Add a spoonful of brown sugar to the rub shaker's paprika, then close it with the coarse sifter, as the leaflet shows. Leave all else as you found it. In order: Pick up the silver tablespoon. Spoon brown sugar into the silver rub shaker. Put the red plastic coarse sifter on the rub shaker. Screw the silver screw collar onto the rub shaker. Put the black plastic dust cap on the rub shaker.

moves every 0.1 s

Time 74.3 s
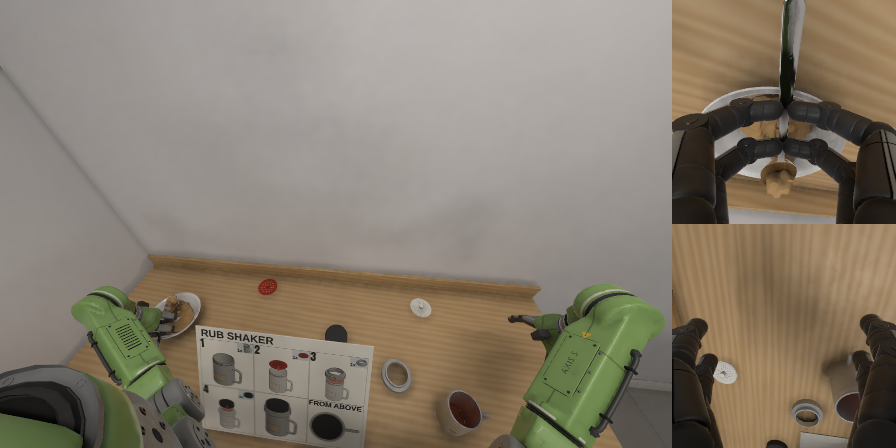C541 R620651304510599513490514402126t518426647i518574647m482574647r482426647e562617247 L361684334495597526402499483003t518510630i518491630m482492630r482507630e422636271 E506541

L500497496504501500500i499505497m499502499
L500498496503501500500i499505497m499502499
L501498497502501500500i499505497m499502499
L501498498501501501500i499505497m499502499
L501498498i499505497m499502498
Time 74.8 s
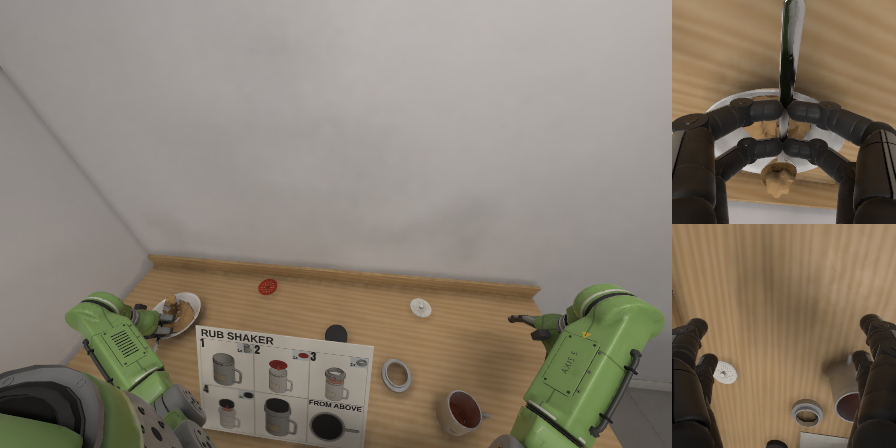C541 R620651304510599513490514402126t518426647i518574647m482574647r482426647e562617247 L361684333495596529401499484003t518510630i518491630m482492630r482507630e423637269 E506541

Li499505497m499502498
Li499505497m499502498
Li499505497m499503499
Li499505497m499503499
Li499505497m499503499
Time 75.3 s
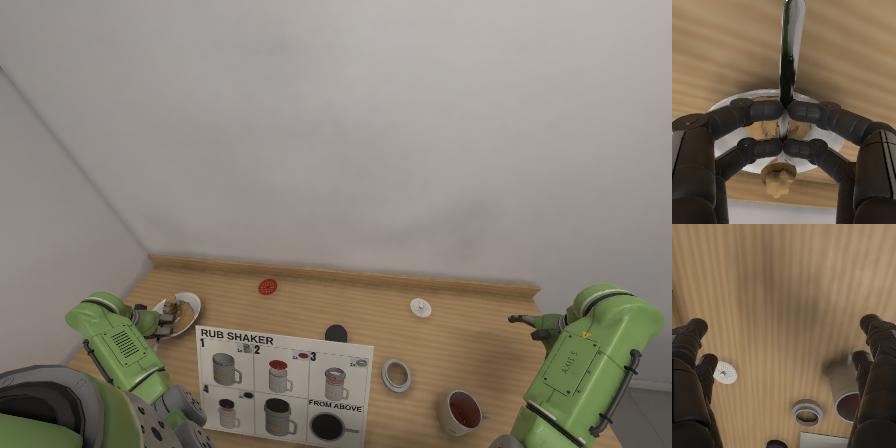C541 R620651304510599513490514402126t518426647i518574647m482574647r482426647e562617247 L361684333494595529401499484003t518510630i518491630m482491630r482507630e423637268 E506541

Li499505498m499502499
Li499505498m499502499
Li499505497m499502498
Li499505497m499502498
Li499505497m499503498
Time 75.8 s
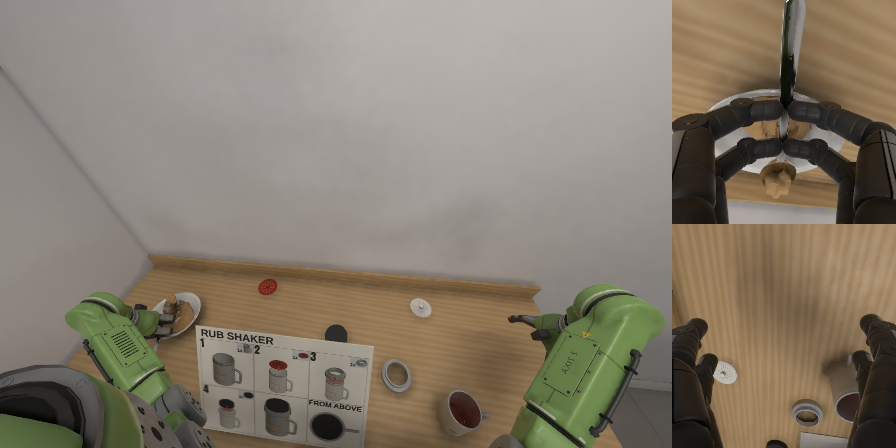C541 R620651304510599513490514402126t518426647i518574647m482574647r482426647e562617247 L361684333494596529401499484003t518510630i518491630m482491630r482507630e423637268 E506541

Li499505497m499503499
Li499505497m499503499
Li499505497m499503499
Li499505497m499502498
Li499505497m499502498
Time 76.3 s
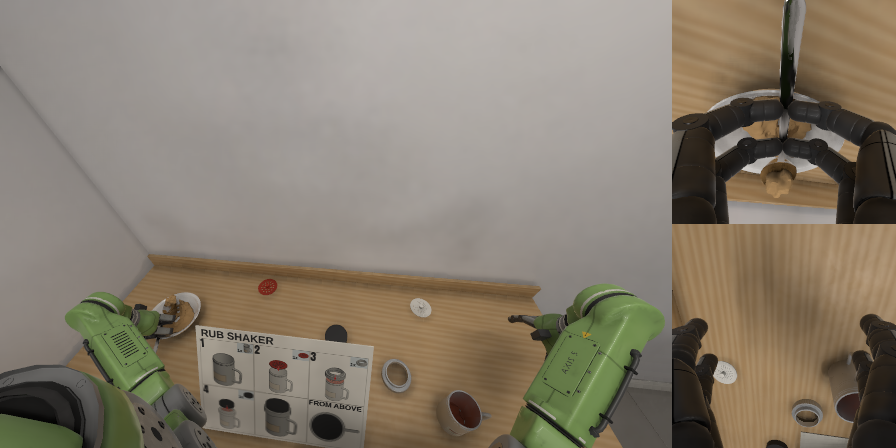C541 R620651304510599513490514402126t518426647i518574647m482574647r482426647e562617247 L361684333494596529401499484003t518510630i518491630m482491630r482507630e423637268 E506541

Li499505497m499502498
Li499505497m499503499
Li499505497m499503499
Li499505497m499503499
Li499505497m499503498
